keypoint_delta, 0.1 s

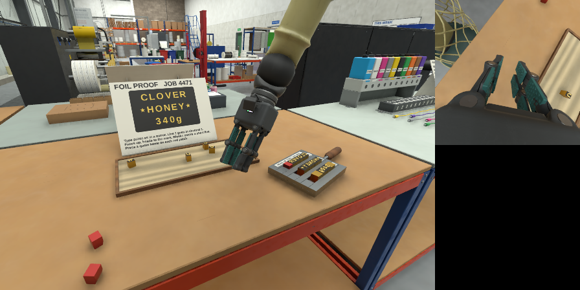R 46 249 434, -40 84 -37, -68 0 73, 28. Base. Camera 1210, 0 43 90, 100 0 0

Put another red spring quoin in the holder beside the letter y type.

R457499476501498498500499497 B500500500
